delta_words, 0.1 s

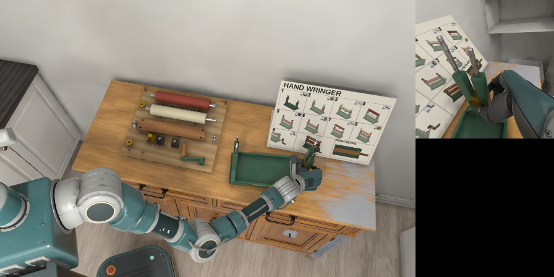R 352 1142 505, 8 70 71, 99 0 -11, 12, tips 16 27 124, 15 65 126, 6 45 63, -10 43 55, -22 42 51. Base. Camera 1256, -2 88 48, 100 2 0

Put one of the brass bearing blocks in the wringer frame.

R right 1 down 24 tipaway 0 close 12t504532487i506468486m500500500r499500500l500500500 B500500500
